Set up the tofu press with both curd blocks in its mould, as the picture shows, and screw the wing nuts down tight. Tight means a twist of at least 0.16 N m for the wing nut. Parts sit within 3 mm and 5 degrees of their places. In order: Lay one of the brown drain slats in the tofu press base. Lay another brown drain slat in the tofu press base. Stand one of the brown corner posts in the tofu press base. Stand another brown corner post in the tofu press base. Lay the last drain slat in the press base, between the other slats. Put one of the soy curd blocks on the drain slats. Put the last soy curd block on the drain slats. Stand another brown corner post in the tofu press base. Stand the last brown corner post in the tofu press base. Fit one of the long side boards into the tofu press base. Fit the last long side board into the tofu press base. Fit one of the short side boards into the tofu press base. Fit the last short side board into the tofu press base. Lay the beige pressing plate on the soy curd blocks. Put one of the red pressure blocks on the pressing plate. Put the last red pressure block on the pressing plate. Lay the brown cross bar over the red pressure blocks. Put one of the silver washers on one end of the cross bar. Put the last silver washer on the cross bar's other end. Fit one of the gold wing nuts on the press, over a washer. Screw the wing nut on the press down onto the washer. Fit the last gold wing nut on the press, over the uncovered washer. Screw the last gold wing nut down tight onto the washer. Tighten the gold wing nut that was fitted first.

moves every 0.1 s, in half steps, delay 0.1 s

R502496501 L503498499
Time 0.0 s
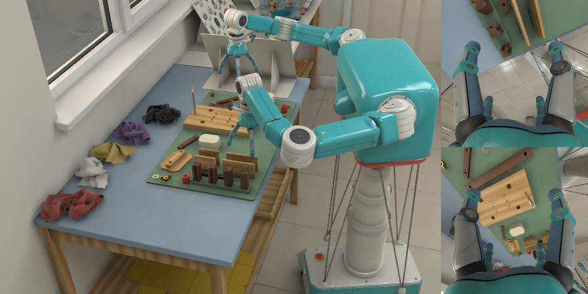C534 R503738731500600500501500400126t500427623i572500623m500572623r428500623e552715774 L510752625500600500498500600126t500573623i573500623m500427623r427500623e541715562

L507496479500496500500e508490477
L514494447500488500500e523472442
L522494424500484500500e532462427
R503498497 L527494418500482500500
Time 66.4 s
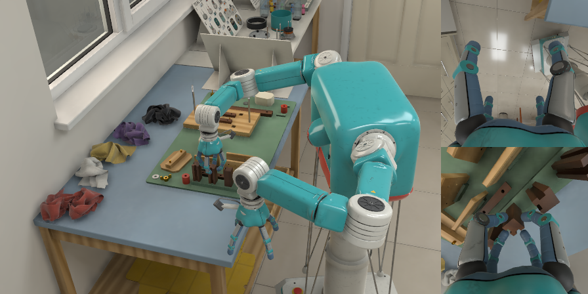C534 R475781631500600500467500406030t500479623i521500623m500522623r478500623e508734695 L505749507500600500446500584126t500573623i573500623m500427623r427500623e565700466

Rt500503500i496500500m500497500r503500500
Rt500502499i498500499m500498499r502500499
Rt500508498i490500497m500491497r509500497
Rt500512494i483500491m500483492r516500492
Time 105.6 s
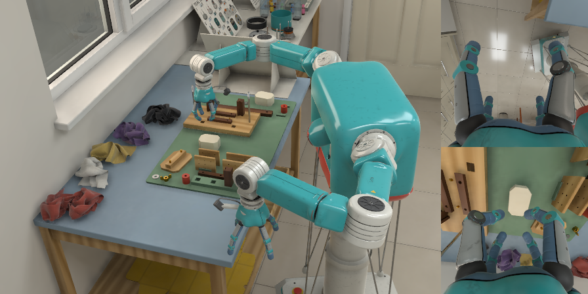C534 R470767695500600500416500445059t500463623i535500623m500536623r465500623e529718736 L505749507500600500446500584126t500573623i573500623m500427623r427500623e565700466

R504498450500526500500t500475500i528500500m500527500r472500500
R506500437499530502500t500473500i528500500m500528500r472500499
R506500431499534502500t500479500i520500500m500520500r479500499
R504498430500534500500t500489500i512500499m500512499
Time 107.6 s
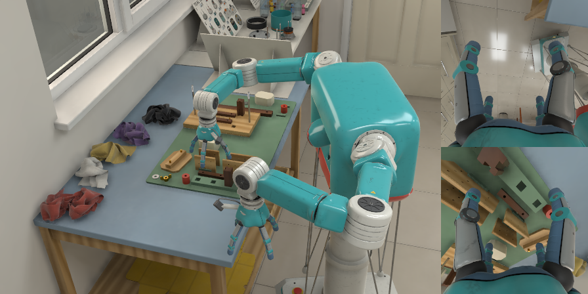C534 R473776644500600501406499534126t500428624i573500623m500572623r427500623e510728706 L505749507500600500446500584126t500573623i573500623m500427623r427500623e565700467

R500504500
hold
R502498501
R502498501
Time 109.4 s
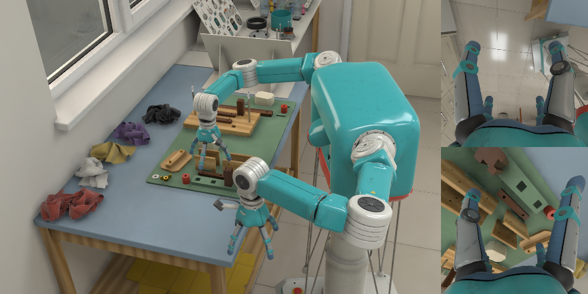C534 R473777644500600501406499534126t500428624i592500612m500572623r409500613e510729706 L505749507500600500446500584126t500573623i573500623m500427623r427500623e565700467

Rr497500498
Ri503500498r497500498
Ri503500498r497500498
Ri503500497r497500497
hold
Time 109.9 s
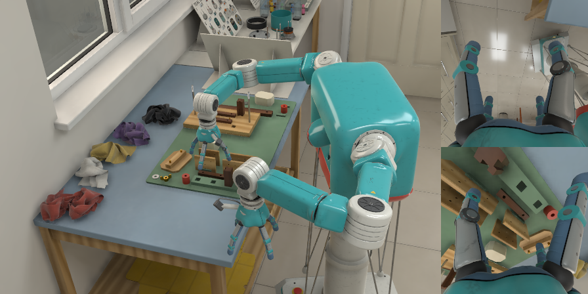C534 R473777644500600501406499534126t500428624i596500609m500572623r406500611e510729706 L505749507500600500446500584126t500573623i573500623m500427623r427500623e565700467

Ri502500497
Rr497500497
Ri501500499r497500497
hold
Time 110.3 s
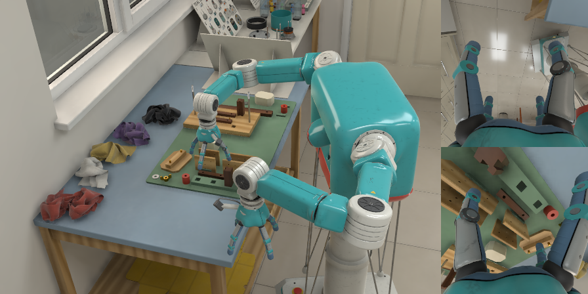C534 R473777644500600501406499534126t500428624i596500608m500572623r403500608e510729706 L505749507500600500446500584126t500573623i573500623m500427623r427500623e565700467

Rt500497498m500507497
Rt500500499m500508496
Rt500502500m500508496
Rt500504502m500508496
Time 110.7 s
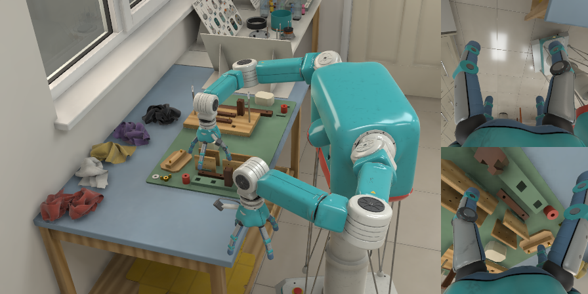C534 R473777644500600501406499534126t500428623i598500606m500579620r402500606e510729706 L505749507500600500446500584126t500573623i573500623m500427623r427500623e565700467

Rt500505502m500508496
Rm500507496
Rt500501500m500504497
Rt500501500m500503498
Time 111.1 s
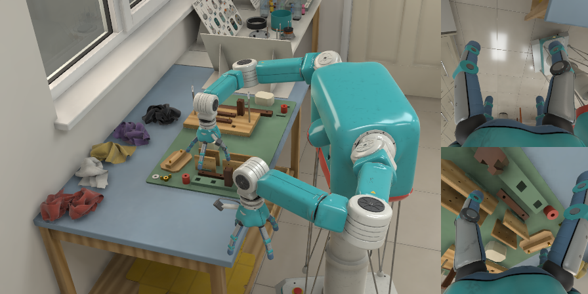C534 R473777644500600501406499534126t500432625i598500606m500587616r402500606e510729706 L505749507500600500446500584126t500573623i573500623m500427623r427500623e565700467

Rm500502498
Rt500501500
Rt500501500
Rt500501500
Rt500501500
Rt500502500
R504500500498502499500
R508504497t500502500
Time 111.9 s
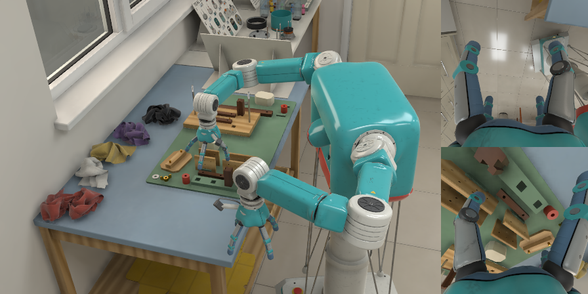C534 R473778644500600500406500535126t500435625i598500606m500589614r402500606e510729707 L505749507500600500446500584126t500573623i573500623m500427623r427500623e565700467

R510504498t500502500
R511504496t500502500
R510504498500502500500t500502500
R510504498499502497500t500502500
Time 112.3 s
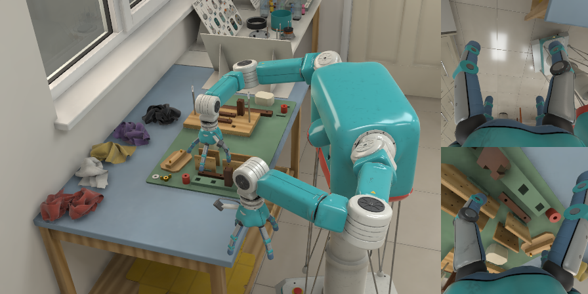C534 R475779644500600500407500536126t500438625i598500606m500589614r402500606e511731707 L505749507500600500446500584126t500573623i573500623m500427623r427500623e565700467

R510504498t500503500
R510504498
R510504498500502500500t500503500
R510504498t500503500
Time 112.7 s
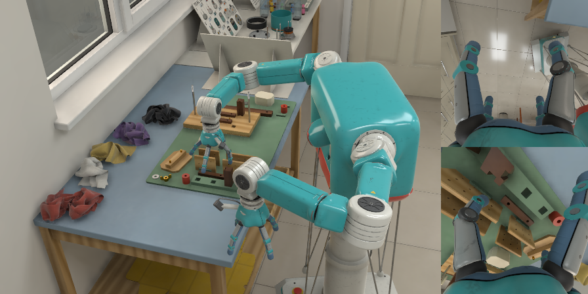C534 R477781643501600500407501537126t500441625i598500606m500589614r402500606e511732707 L505749507500600500446500584126t500573623i573500623m500427623r427500623e565700467

R510504498498502499500t500503500
R508506497t500503500
R504506500t500503500
R502508501t500503500e500498500
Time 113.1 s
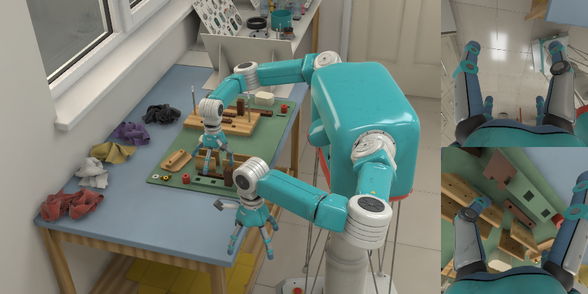C534 R478783643502600499407502538126t500445625i598500606m500589614r402500606e512733707 L505749507500600500446500584126t500573623i573500623m500427623r427500623e565700467

R499508502t500503500
R500506500
R500506500t500502500
R500506500t500502499
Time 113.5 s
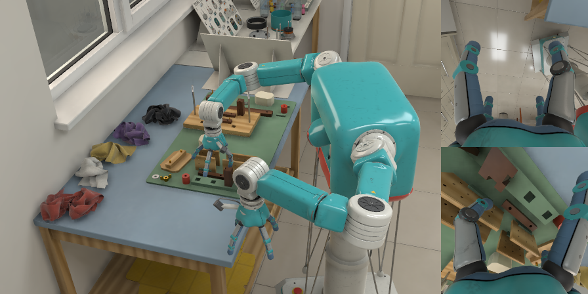C534 R478785643502600499407502538126t500447625i598500606m500589614r402500606e512733707 L505749507500600500446500584126t500573623i573500623m500427623r427500623e565700466

R502504501
R502502501t500502499
R502502501t500503499
Rt500504499
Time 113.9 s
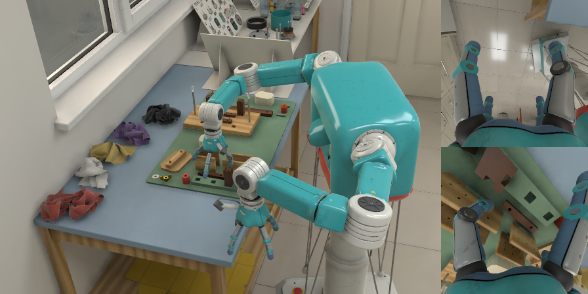C534 R478787643502600499407502538125t500450623i598500606m500589614r402500606e512734707 L505749507500600500446500584126t500573623i573500623m500427623r427500623e565700466

Rt500504499
Rt500504499
Rt500504499
Rt500504499
Rt500503499
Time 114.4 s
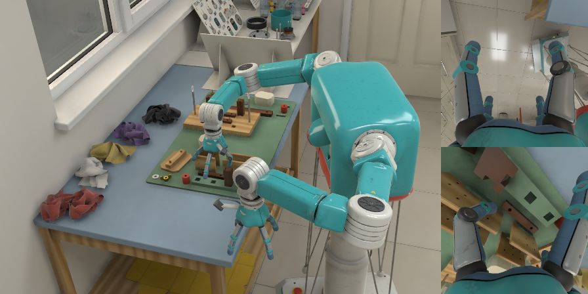C534 R478787643502600499407502538119t500456622i598500606m500589614r402500606e512734707 L505749507500600500446500584126t500573623i573500623m500427623r427500623e565700466

Rt500502499
R501500498
R501506498
R502508501
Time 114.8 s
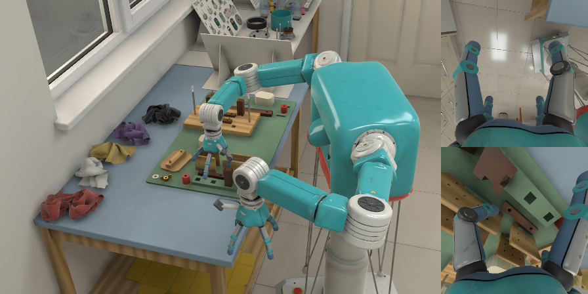C534 R478788643502600499407502538117t500459621i598500606m500589614r402500606e512735707 L505749507500600500446500584126t500573623i573500623m500427623r427500623e565700467

R502506501
R503506499t500500501
R503508499
R501508498
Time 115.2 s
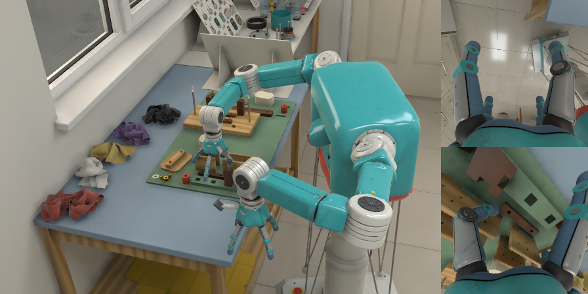C534 R478790643502600499407502538117t500459622i598500606m500589614r402500606e512736707 L505749507500600500446500584126t500573623i573500623m500427623r427500623e565700467

R501506498t500499500
R502506501
R502508501
R502506501
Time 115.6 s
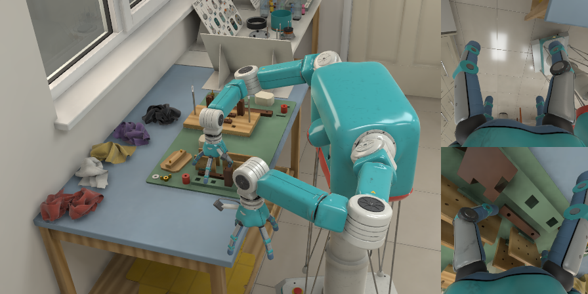C534 R478793643502600499407502538118t500458622i598500606m500589614r402500606e513737707 L505749507500600500446500584126t500573623i573500623m500427623r427500623e565700467

R500506500
R500506500t500501500
R502506501
R504506502
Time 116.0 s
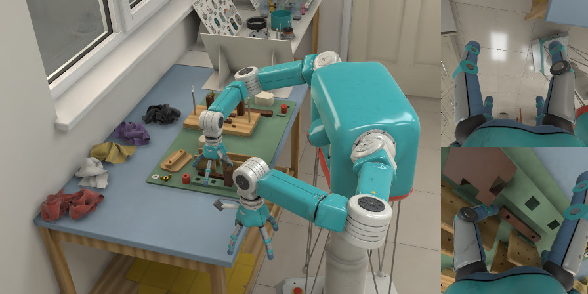C534 R478795643502600499407502538117t500458622i598500606m500589614r402500606e513738706 L505749507500600500446500584126t500573623i573500623m500427623r427500623e565700467

R502508501
R502508501
R502508501
R502506501
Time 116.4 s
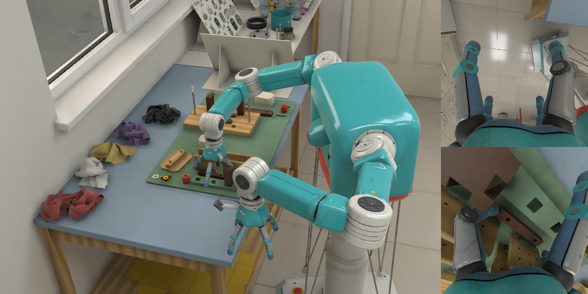C534 R478797643502600499407502538117t500459622i598500606m500589614r402500606e513740706 L505749507500600500446500584126t500573623i573500623m500427623r427500623e565700467

R500506500
hold
hold
hold
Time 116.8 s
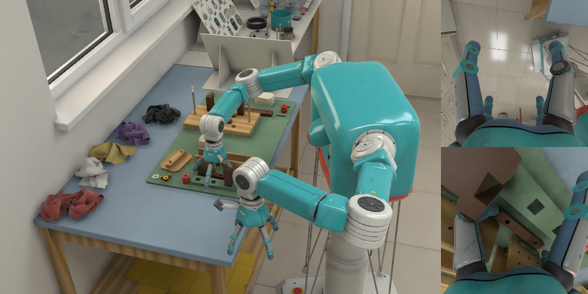C534 R478799643502600499407502538117t500459622i598500606m500589614r402500606e514740706 L505749507500600500446500584126t500573623i573500623m500427623r427500623e565700467

R500498500
hold
R501500498
R503500499
hold
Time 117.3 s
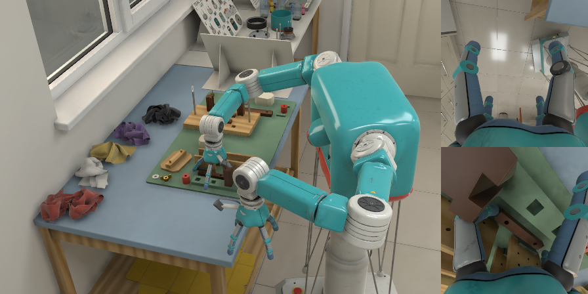C534 R478799643502600499407502538117t500459622i598500606m500589614r402500606e514741706 L505749507500600500446500584126t500573623i573500623m500427623r427500623e565700467

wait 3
Rt500509499m500494504
Rt500509500m500492505
Rt500509500m500492505
Rt500508500m500492504
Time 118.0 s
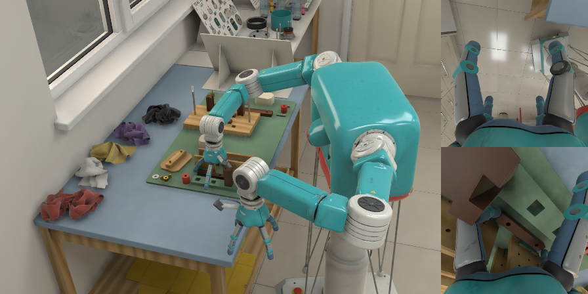C534 R478799643502600499407502538105t500466621i598500606m500584617r402500606e514741706 L505749507500600500446500584126t500573623i573500623m500427623r427500623e565700467

Rt500509499m500492504
Rt500511498
Rt500512498
Rt500512497
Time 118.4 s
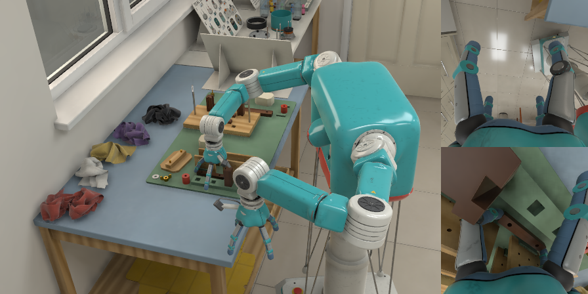C534 R478799643502600499407502538102t500468623i598500606m500584617r402500606e514740706 L505749507500600500446500584126t500573623i573500623m500427623r427500623e565700467

Rt500512497
Rt500512497
hold
hold
